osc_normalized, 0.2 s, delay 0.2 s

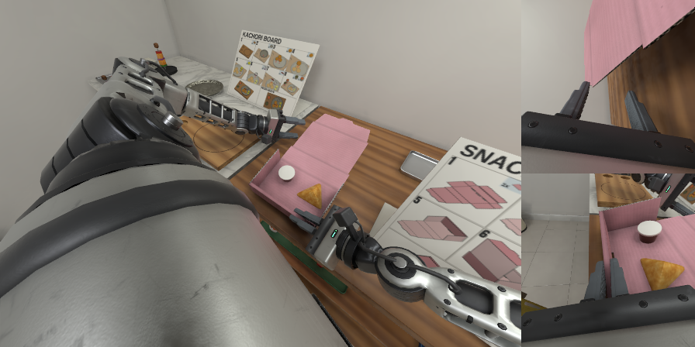R 269 179 898, -10 89 -44, 92 26 31, 9. L 493 431 917, 88 -44 -19, -10 23 -97, 56. Base. Head 56 49. Camera 83 64 1288, 37 54 -76, 83 -56 0

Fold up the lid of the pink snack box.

[0.000, 0.000, 0.000, 0.000, 0.000, 0.000, 0.87, 0.056, -0.055, 0.002, 0.000, 0.000, 0.000, -0.01, 0.000, 0.000, 0.000, 0.000, 0.000]
